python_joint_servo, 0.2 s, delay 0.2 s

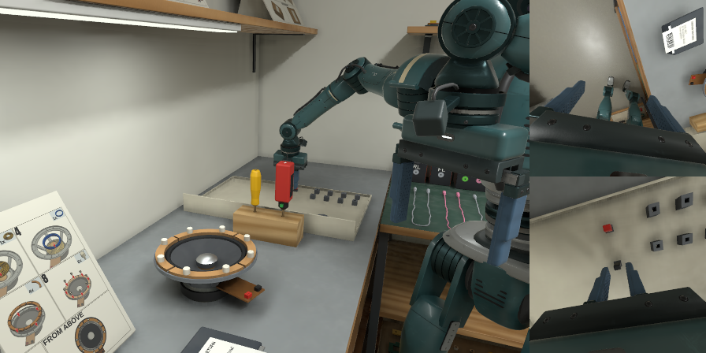R joints 74 115 -126 66 112 -48 89, -4 -754 54, -12 -9 -99, -57 82 -1, 29. L joints 101 32 -84 96 -79 101 -115, 457 120 336, 0 0 -100, 0 -100 0, 110. Torso joints 471. Base. Camera 852 353 524, -53 -79 -30, -83 55 2
right.servo_j([1.289, 2.010, -2.198, 1.154, 1.960, -0.838, 1.550])
right.gripper.move(0.029)
left.servo_j([1.768, 0.567, -1.459, 1.680, -1.379, 1.766, -2.001])
left.gripper.move(0.110)
torso.move(0.471)
base.move(0.000, 0.000, 0.000)

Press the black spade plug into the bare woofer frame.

right.servo_j([1.301, 2.001, -2.220, 1.145, 1.965, -0.828, 1.546])
